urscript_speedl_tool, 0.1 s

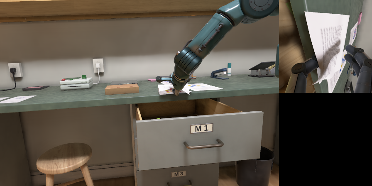R 143 132 750, -4 54 84, -3 -84 54, 31, tips 0 -3 120, 10 42 123, -10 42 123. Camera 336, -1 18 98, 100 5 0

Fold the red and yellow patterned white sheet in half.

speedl(in_tool([0.007, -0.002, 0.016, 0.21, -0.09, 0.12]), a=5)
rq_move(183)
set_thumb([0.000, 0.000, 0.000])
set_index([0.000, 0.000, 0.000])
set_middle([0.000, 0.000, 0.000])
